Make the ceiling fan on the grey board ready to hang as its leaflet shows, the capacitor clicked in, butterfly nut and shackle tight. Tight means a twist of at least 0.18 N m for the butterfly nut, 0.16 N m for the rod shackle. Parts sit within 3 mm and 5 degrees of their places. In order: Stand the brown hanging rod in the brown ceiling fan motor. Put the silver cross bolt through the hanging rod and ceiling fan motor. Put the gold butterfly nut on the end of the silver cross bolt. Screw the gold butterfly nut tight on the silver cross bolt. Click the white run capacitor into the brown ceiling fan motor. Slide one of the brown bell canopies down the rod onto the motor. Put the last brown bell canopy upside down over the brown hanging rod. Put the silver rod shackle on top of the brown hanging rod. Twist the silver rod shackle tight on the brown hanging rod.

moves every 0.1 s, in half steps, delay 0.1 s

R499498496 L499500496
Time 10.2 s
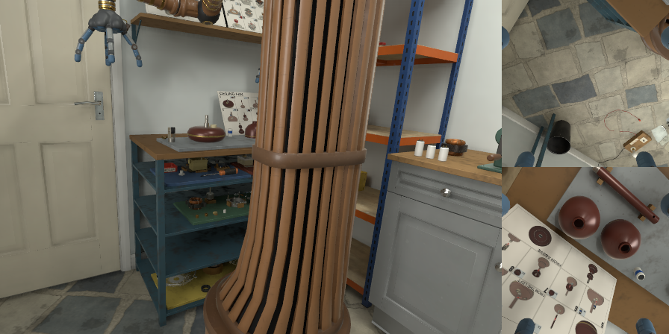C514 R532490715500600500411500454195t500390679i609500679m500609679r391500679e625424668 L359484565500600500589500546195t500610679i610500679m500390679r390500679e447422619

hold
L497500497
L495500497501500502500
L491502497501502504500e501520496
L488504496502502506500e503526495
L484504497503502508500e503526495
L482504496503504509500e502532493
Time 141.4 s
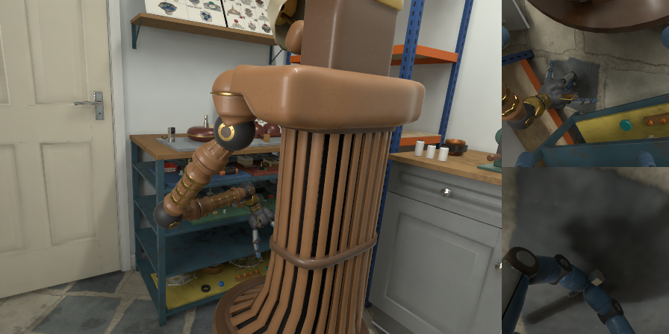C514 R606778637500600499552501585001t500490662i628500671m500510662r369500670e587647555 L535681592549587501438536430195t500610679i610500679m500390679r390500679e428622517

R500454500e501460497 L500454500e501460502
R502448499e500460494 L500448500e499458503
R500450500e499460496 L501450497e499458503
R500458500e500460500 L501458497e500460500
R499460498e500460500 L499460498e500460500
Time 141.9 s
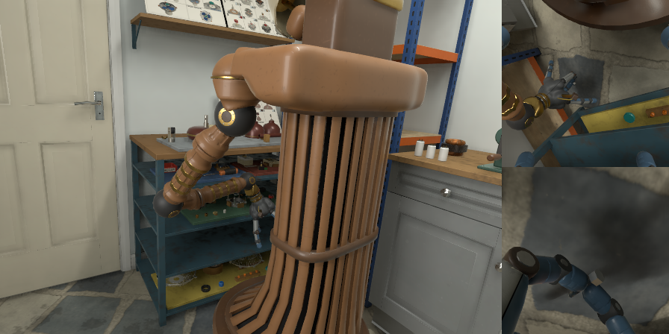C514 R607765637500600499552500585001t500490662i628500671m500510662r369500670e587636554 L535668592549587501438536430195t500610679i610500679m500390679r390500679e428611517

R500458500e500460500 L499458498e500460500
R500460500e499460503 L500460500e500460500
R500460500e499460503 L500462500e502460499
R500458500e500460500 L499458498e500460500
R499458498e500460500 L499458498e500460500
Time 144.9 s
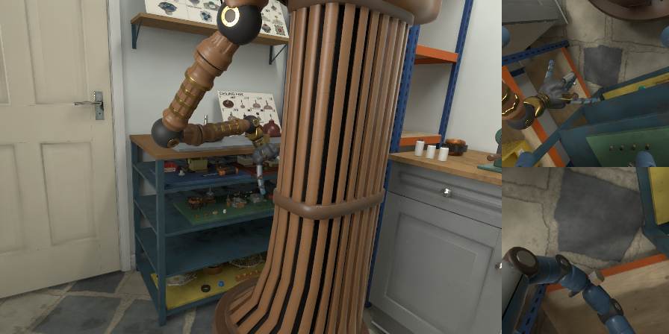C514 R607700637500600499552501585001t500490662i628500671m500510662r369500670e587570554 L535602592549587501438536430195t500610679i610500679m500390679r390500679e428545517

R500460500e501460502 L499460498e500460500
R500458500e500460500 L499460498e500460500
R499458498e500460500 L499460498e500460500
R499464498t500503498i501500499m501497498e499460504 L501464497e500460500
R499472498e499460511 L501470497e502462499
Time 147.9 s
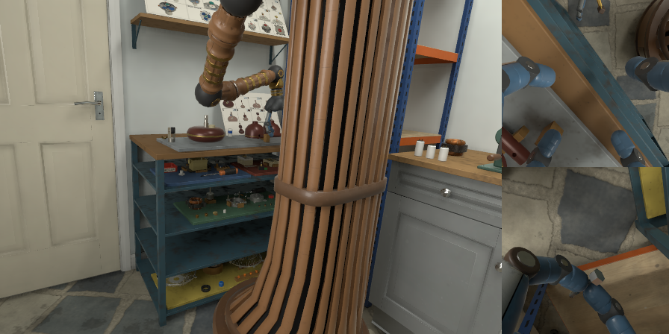C514 R606683637500600499552501585001t500490662i621500674m500511662r369500670e587552555 L539552642514599507567496426101t500567679i554500679m500446679r444500679e457510563

L508468599503446516500t500488500i488500500m500512500r512500500e570432565
L505476595505452515500t500488500i488500500m500512500r512500500e569436555
L498482589509458514500t500488500i495500500m500505500r510500500e564440546
L496484582510462511500t500488500i495500500m500505500r505500500
Rm499496497 L498486568511468507500t500488500r504500500
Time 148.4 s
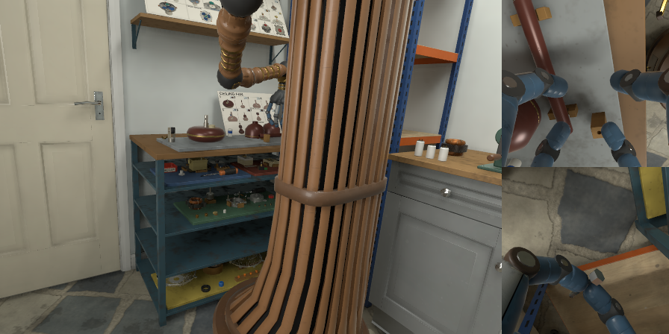C514 R606683637500600499552501585001t500490662i621500674m500511662r369500670e587552555 L540546669496599510593508465066t500547679i539500679m500461679r461500679e476492580

L501492552510474505500t500499500i495500499m500505499r505500499
L499502534508482504500t500499500i499500500m500501500r502500500
L496508518507490502500t500499500
L494504506t500494499i496500499m500504499r504500499
Lt500499500i501500500m500499500r499500500
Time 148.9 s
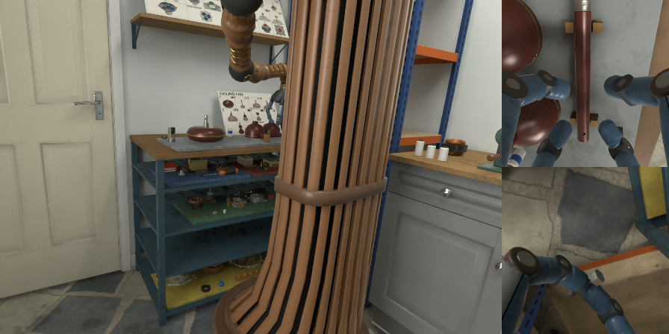C514 R607683637500600499552501585000t500490662i621500674m500510662r369500670e587552555 L540545680490599514598512484056t500540679i536500679m500464679r464500679e488483585

Lt500499500i499500500m500501500r501500500
Lt500499501i502500501m500498501r497500501
Lt500498500
hold
Li501500500m500499500
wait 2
L499510498
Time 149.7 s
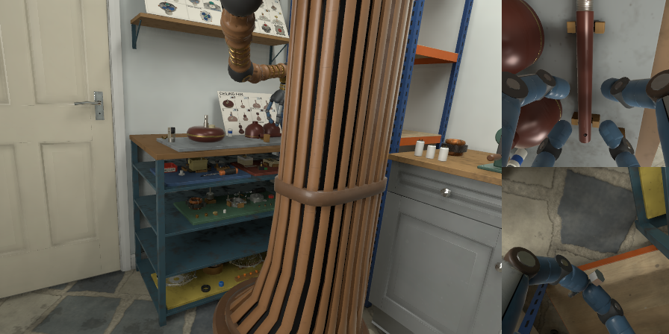C514 R606683637500600499552501585000t500490662i621500674m500510662r369500670e587552555 L540545680490598514598512483053t500537679i537500679m500463679r463500679e487484585

L498524501
L496536501
L497540503
L497538503
L497534503
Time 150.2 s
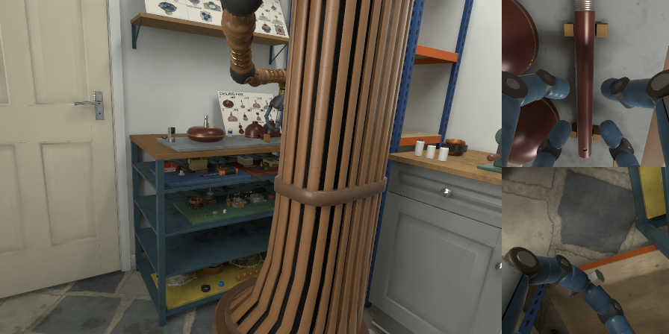C514 R606683637500600499552501585000t500490662i621500674m500510662r369500670e587552555 L539554682490598514598513483053t500537679i537500679m500463679r463500679e489485584

L496532501
L498530501
L497522499
L497516499
L497508499
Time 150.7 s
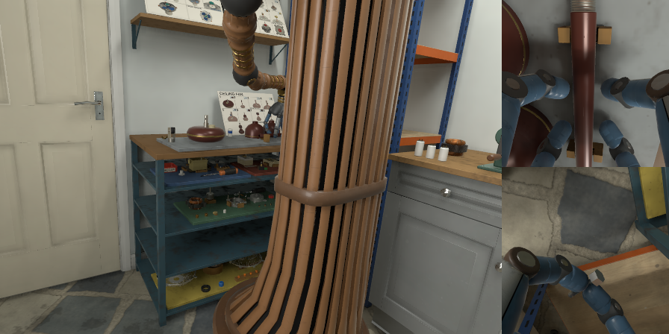C514 R606683637500600499552501585000t500490662i621500674m500510662r369500670e587552555 L539563683490598514598512483053t500537679i537500679m500463679r463500679e492487583

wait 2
Lt500498500i497500500m500503500r504500500
Lt500496500i495500500m500505500r506500500
Lt500496500i495500500m500505500
Lt500496500i495500500m500505500r506500500
Lt500496500i495500500m500505500r506500500
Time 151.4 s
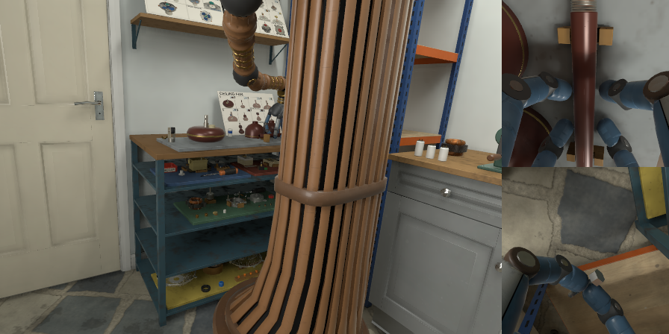C514 R606683637500600499552501585000t500490662i621500674m500510662r369500670e587552555 L538563683490598514598512483046t500533679i533500679m500467679r468500679e493488583

Lt500496501i494500500m500505500r506500500
Lt500496500i499500499m500501499r506500499
Lt500495500i500500499r501500499
Lt500494499r501500499
Lt500498499i495500499m500504499r505500498
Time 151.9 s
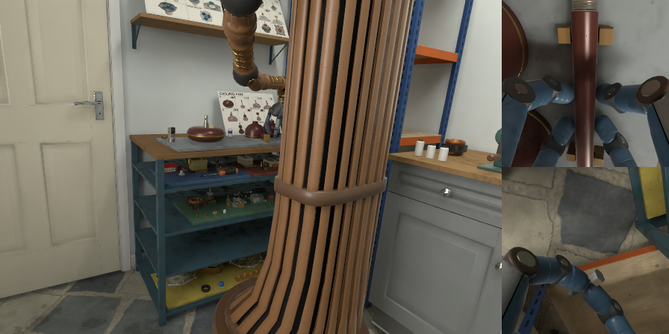C514 R606683637500600499552501585000t500490662i621500674m500510662r369500670e587552555 L538564683490598514598512483037t500527679i530500679m500470679r473500679e493488583

Lt500496497i489501496m500511496r511500495
Lt500492495i484501493m500517493r516500493
Lt500492496i487501494m499513494r513498494
Lt500494497i492502496m498508497r509497496
Lm497506497r508496496
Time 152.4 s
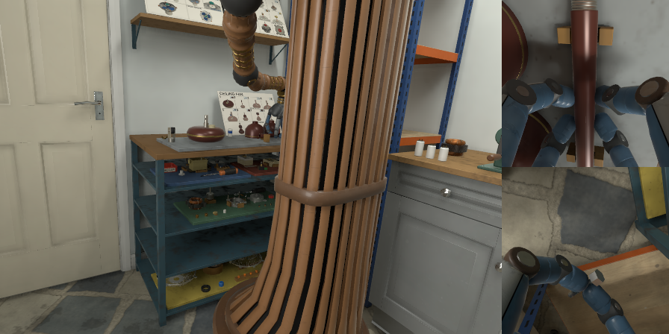C514 R606683637500600499552501585000t500490662i621500674m500510662r369500670e587552555 L538564683490598514598512483031t500525678i525498678m502475677r477502678e493488583

Li492504496r508495496
Lm496507497
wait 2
Rt500502499m501496497 Li492505497
hold
L499494496i492506496r508494496
Rt500502498m500497498
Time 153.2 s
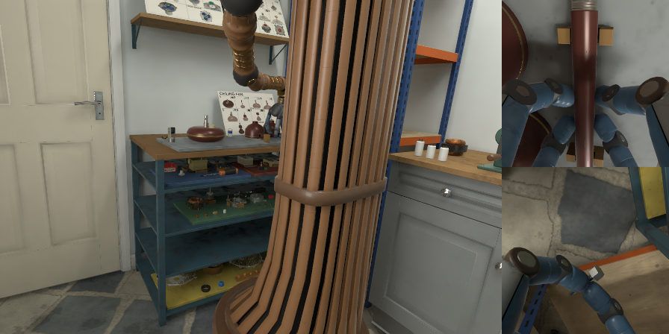C514 R606683637500600499552501585000t500491662i621500674m500509661r369500670e587552555 L538564683490598514598513483031t500525678i526498678m502474678r477502678e493488583

Rt500502499
L501496496i492506496m495508496
L499498496
Rm500498499
L499496496
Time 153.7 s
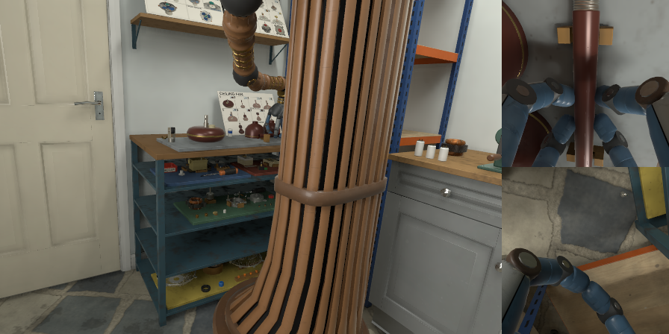C514 R606683637500600499552501585000t500492662i621500674m500508661r369500670e587552555 L538564683490598514598513483031t500525678i526499678m502474678r477501678e493488583

Li492507496m494507497r509493496
Rm500497499
hold
Rt500502499
hold
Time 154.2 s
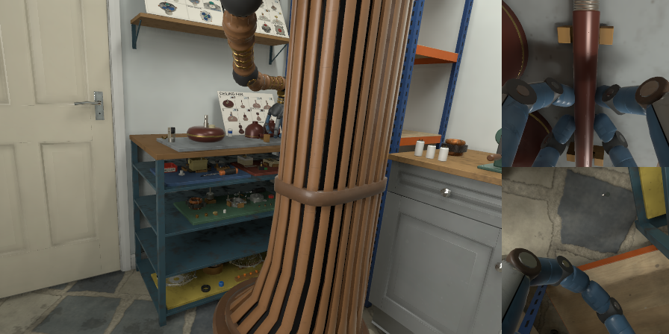C514 R606683637500600499552501585000t500492662i621500674m500508661r369500670e587552555 L538564683490598514598512483032t500525678i526499678m502474678r477501678e492488583

hold
Lt501495497m493507496
hold
hold
hold
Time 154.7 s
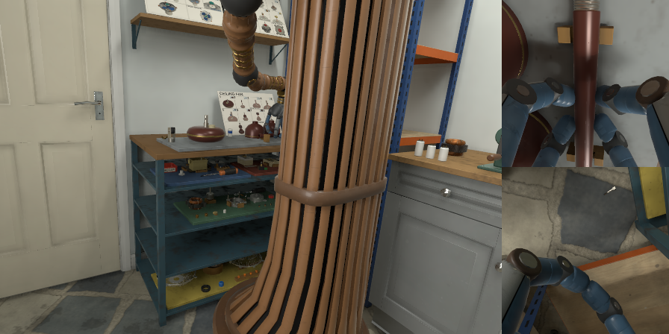C514 R606683637500600499552501585000t500492662i621500674m500508661r369500670e587552555 L538564683490598514598513483032t500526678i526499678m501474677r477501678e492488583

R493500492498500507500 L501476496
R486500484496498514500t500484511i505500497m500515511r496500497 L499456496
R482500477498498520500t500446523i516500490m500558524r495500496 L487440494501500496500
R479502475497498522500t500418519i520500487m500584520r487500490 L473432490501500489500t501493497i490507495m492509496r512493494
R479504475497496522500t500428507m500582506 L448434484503502478500t501492497i489507495m492511496r513493493
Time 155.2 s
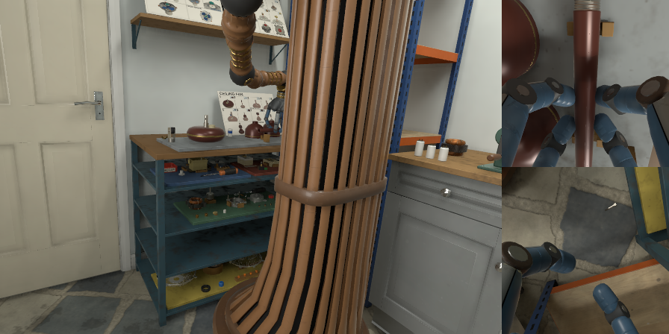C514 R603684633489599497551508586063t500457681i631500669m500541681r368500669e588552554 L537554683492599515598510483032t500526678i526499678m501474677r477501678e489487583

R479504475496496520500t500449494i510500492m500553494r489500491 L428444474506504468500t501491496i488507494m492511495r514492492e387546464
R481502475496498520500i506500495r492500493 L415450465509502463500t501491496e378558446
R482500477496498520500r495500496 L411450460513502462500t501492496r514492493e389564432
R484502478496498520500 L409452457516502461500t501492496i488508494e403572419
R484504476495498523500 L407452455520500459500e418576407
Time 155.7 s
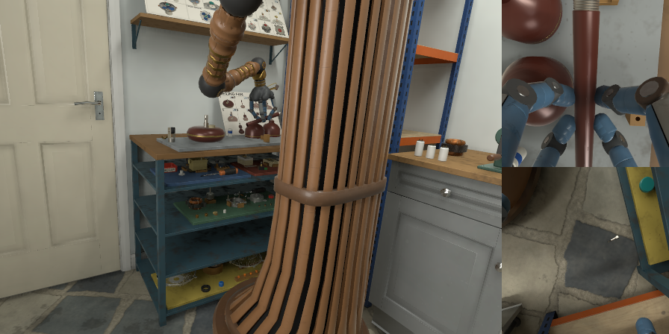C514 R597685627470595493546521587195t500391679i645500658m500609679r355500659e588552556 L517539675522594525596482480031t500525678i526499678m501474678r477501678e459501571

R482504477495498523500 L404452452523498461500e435576400
R480504477494496521500 L401450449523496463500e450572396
R479506475494496521500 L402448448525494462500e468568397
R480506477495498523500 L409448448525492462500e484564402
R482506479496498520500 L414450451526490466500e499558408
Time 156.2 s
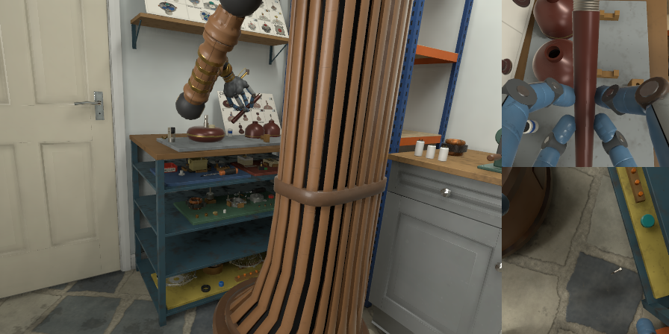C514 R591686620451586488537533587195t500390679i645500658m500609679r354500658e590551564 L492525663551573546586455476031t500525678i526499678m501474678r477501678e443522542

R487504481497498516500 L415450455529488467500e509554415
R492500488497498509500 L413450455531486466500e519550418
L412450451529486467500
R499498498 L412452445530484469500
L416454439530482471500
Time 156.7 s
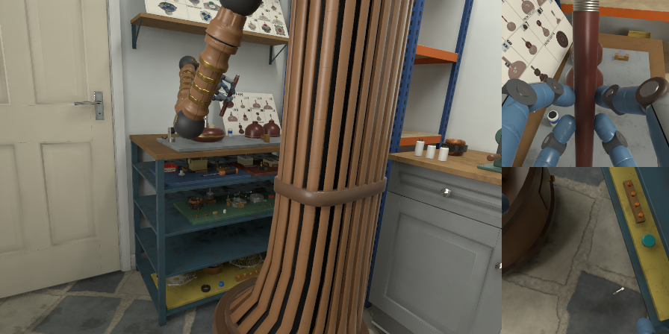C514 R588687617442580486532539586195t500390679i645500658m500609679r354500658e593550572 L469511651561539569573437471031t500525678i525499678m501474678r477501678e447537519

L423456439531482473500
L427456446530482475500
L437468456525484479500t501492496i489509494m491511494r514491492
L449484467520486483500t501492496
L467502477515490487500t501492496
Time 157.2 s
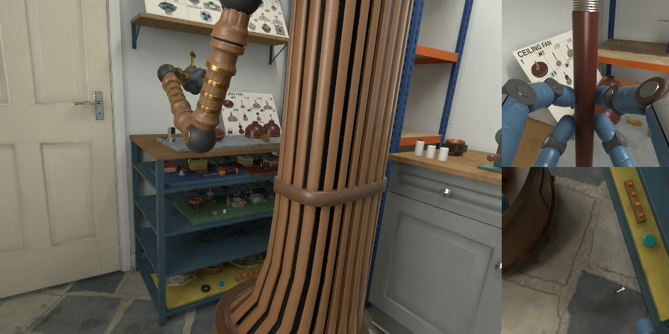C514 R588687617442580485533539586195t500390679i645500658m500609679r354500658e593550572 L448500638553506585563430466031t500525678i525499678m501474678r477501678e459546503

L485518488t501492496
L499518496502498499500t501492497
L501508497t501492497i489509495
L501500497t501492496
Lt501492496m491511495
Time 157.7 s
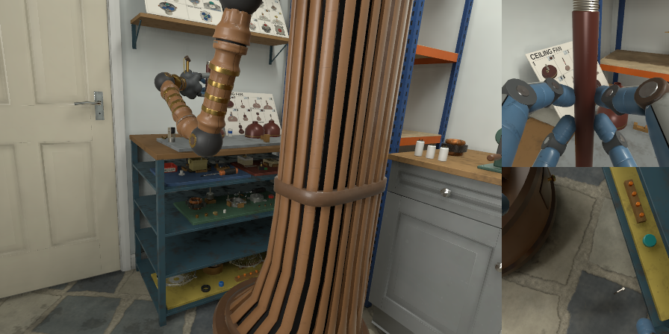C514 R588687617442580485532539586195t500390679i645500658m500609679r354500658e593550572 L445503636550500587562430465031t500525678i525499678m501474677r477501678e465548499

Lt501492496
Lt501492496
L501498497t501492496
L501500497502500499500t502492496
Lt502492496
Lt502492496
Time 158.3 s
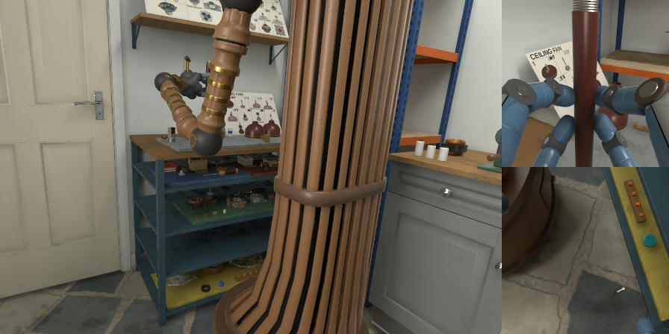C514 R588687617442580485532539586195t500390679i645500658m500609679r354500658e593550572 L445503636550500587562430465031t500525678i526499678m501474678r477501678e465548499

Lt502492496
Lt502492496
Lt502492496
L499502498500504500500t502492496
L499506496500506500500t502492496
L497508497499506498500t502492496
L497508497499506498500t502492496
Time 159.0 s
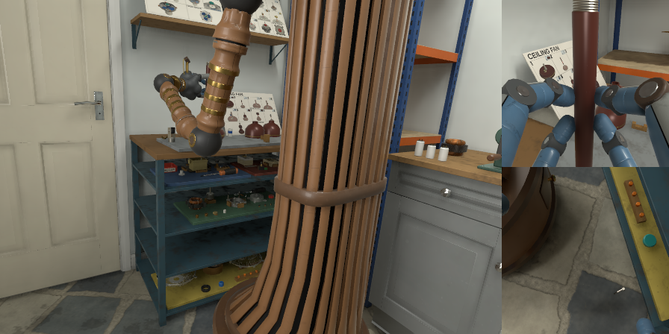C514 R588687617442580485532539586195t500390679i645500658m500609679r354500658e593550572 L445504636552500586561430463031t500524678i526499678m501474678r477501678e464548499

L495508497500506500500t502492496
L494508496500506500500t502492496
L494508496500506500500t502492496
L497508497500504500500t502492496
L499508498t502492496
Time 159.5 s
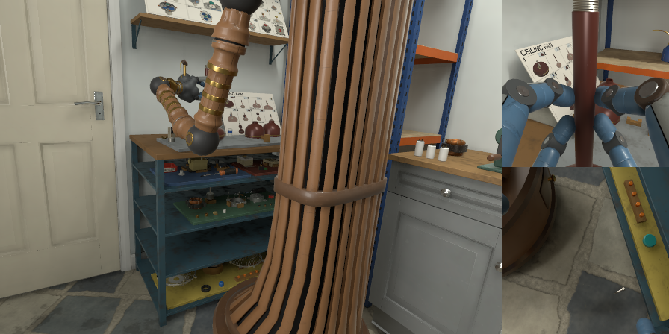C514 R588687617442580485532539586195t500390679i645500658m500609679r354500658e593550572 L444507636557500582558429460031t500524678i526499678m501474678r477501678e461547500

L499510498500502500500t502492496
L499510496t502492496
L501510496t502492496
L501510497t502492496
L499508498t502492496
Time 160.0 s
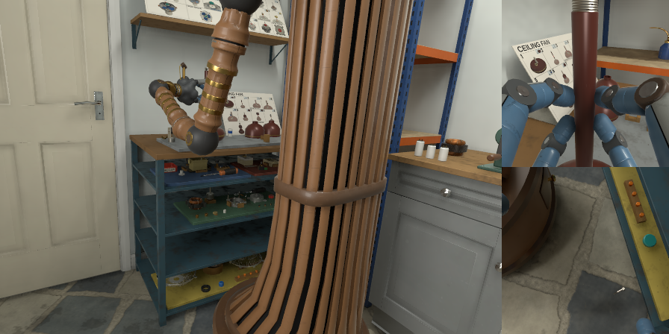C514 R588687617442580485533539586195t500390679i645500658m500609679r354500658e593550572 L444510635558500582557429459031t500524678i526499678m501474678r477501678e462547500

L499508498t502492496
L499508498t502492496
L501506497t502492496
L501506497t502492496
L499508498t502492496
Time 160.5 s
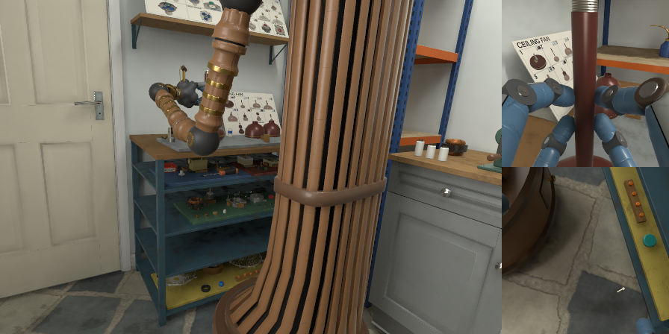C514 R588687617442580485532539586195t500390679i645500658m500609679r354500658e593550572 L444513636558500582557429459031t500524678i526499678m501474678r477501678e463547500

L499508498t502492496
L501508497t502492496
L501510497t502492496
L501510497t502492496
L501508496t502492496
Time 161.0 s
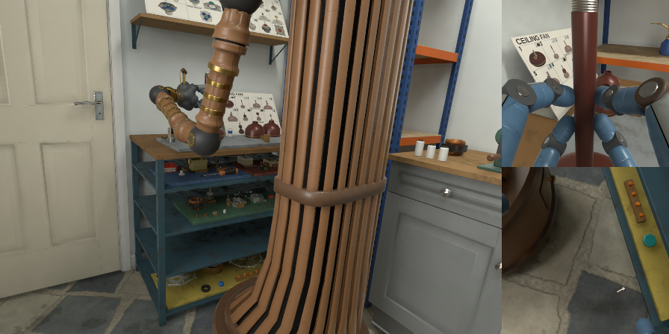C514 R588687617442580485532539586195t500390679i645500658m500609679r354500658e593550572 L444516636558500582557429459031t500524678i526499678m501474678r477501678e463548499

L501508496t502492496
L501508497t502492496
L501508497t502492496
Lt502492496
Lt502492496
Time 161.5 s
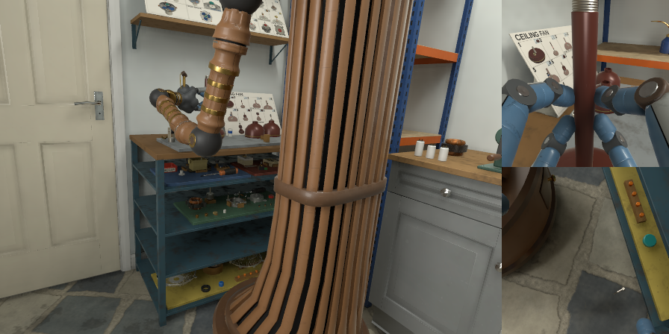C514 R588687617442580485532539586195t500390679i645500658m500609679r354500658e593550572 L444519636558500582557429459031t500524678i526499678m501474678r477501678e464548499

Lt502492496
Lt502492496m491512494r513491493
L499498498t502492496
Lt502492496
Lt502492496
Lt502492496
Rt500503500m500499500 Lt501493496i490507495m493510495r512493494
R503496501501494497500t500508500m500493500 Lt501497499i496503498m497504498r505497498
R504494505504488494500t500513500m500488500 Lt500501500i501500500m500499500r499500500
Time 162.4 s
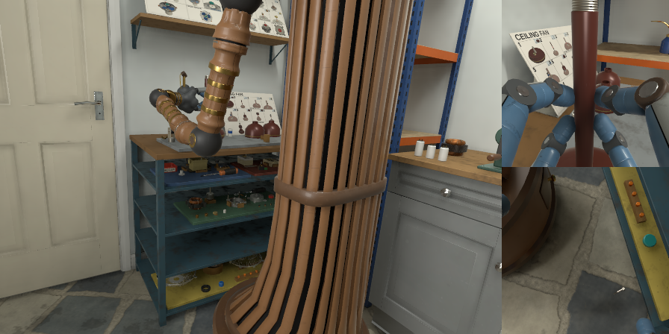C514 R588687617443580485532539586195t500392679i645500658m500609679r354500658e593550572 L444519636558500582557429459031t500525678i526499678m501474678r477501678e464548499

R504492507508486493500t500511500m500489500 Lt500501500
R503490509510482492500t500508500m500489500 Lt500502500i502501500m499498500r498499500
R504490511509482490500t500505500m500489500 Lt500502500i502501500m499498500r498499500
R504492511509482490500t500505500m500489500 L501498496t500505500i505501500m499495500r495499500
R504492511509482490500t500506500m500489500 L494498489t500512500i512502500m498488500r486499500
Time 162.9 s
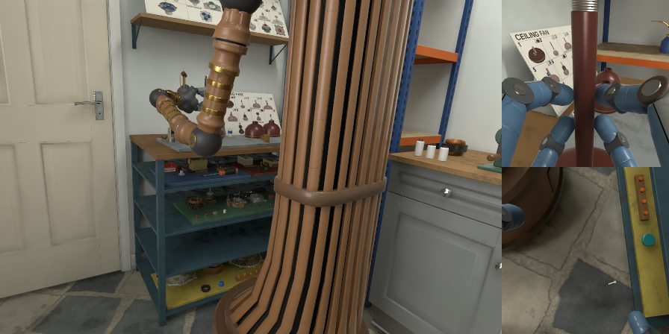C514 R590685620452586483521530593162t500407679i645500658m500590679r354500658e591551567 L444519636558500582557429459037t500528678i529498678m502471678r474502678e464548499

R506492511509480490500t500507500m500496500 L485496480t500513500i512501500m499487500r485499500
R506492513509482490500t500508500m500496500 L477492470t500509501i508501501m499491501r489499501
R506492513508482491500t500508500m500497500 L473490463m500497501
R506492511508482491500t500498500i499500501m500495500r501500501 L473488463
R506492513509482490500t500496500i501500500m499500500r500500499 L475486464
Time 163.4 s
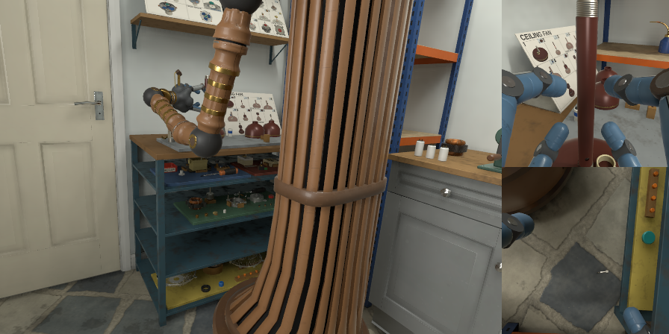C514 R592684623463591482505521598143t500419679i645500658m500581679r354500658e589552563 L439518629558500582557429459063t500541679i540500679m500459679r460500679e465548497

R506492511509480490500t500502500m500499500r500500499 L478482467499502498500
R506492513510480492500t500502500m500498500r499500499 L480476471
R506492511509482490500t500506500i497500503m500492500r502500502 L483462474497504497500
R504492511509482490500t500501500i501500499m500500499r499500500 L485446473494508494500
R504490511509482490500t500502500m500502500 L486426477492512490500
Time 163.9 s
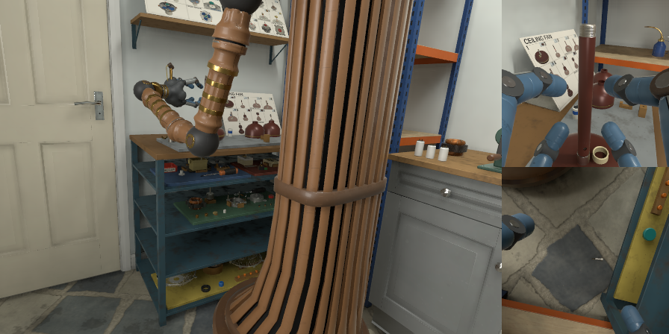C514 R594682627474595485488513599137t500419679i644500659m500576679r355500658e588552559 L433510621559500580555427460062t500541679i540500679m500459679r460500679e462548496

R506490511509482490500r499500499 L488408483489514487500
R505492509508482491500m500502500 L491398486487514485500
R503492509508482491500 L489396487487514485500
R504492511509480490500r497500497 L489400485489516485500
R506490511509480490500 L492406484489516485500e430460524
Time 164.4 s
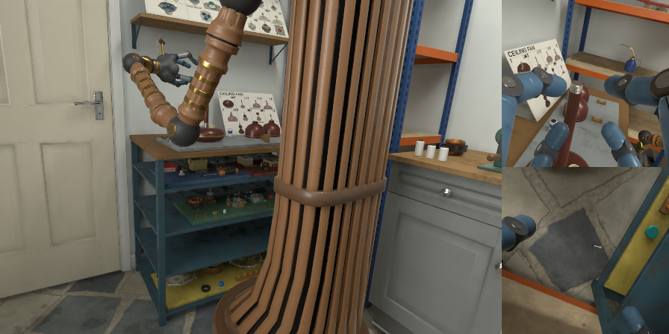C514 R595680630485598489471507596140t500420679i646500657m500580679r357500661e588552555 L430484617569501572540416463062t500541679i540500679m500459679r460500679e445541503

R506492511509482490500 L494406481489514485500
R505492509509482490500 L494400481489514485500
R506492511509482490500 L494396483488516483500
R506492513509482490500 L494396487488516483500
R505494509508484493500 L495398485489514485500
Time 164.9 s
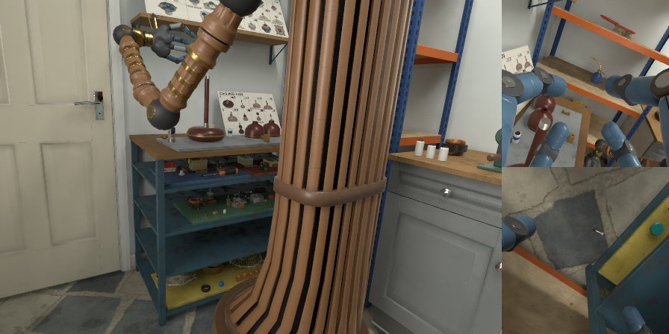C514 R597678634496600496455502589140t500420679i646500657m500580679r356500660e588552550 L428457612579498562521407470062t500541679i540500679m500459679r460500679e427529510

R504494507506488494500 L496400480489514485500
R504496505505492496500 L494406483489514485500
L492414488491512486500
L493432492494508489500
L500452494496506493500
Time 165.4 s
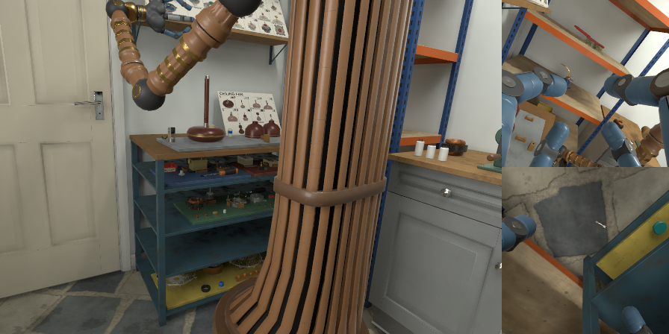C514 R598677635500600500447500585140t500420679i646500657m500580679r356500660e588552548 L426432608585494552506402479062t500541679i540500679m500459679r460500679e413514518

L503474495498504494500
hold
hold
L503498497500500500500
hold
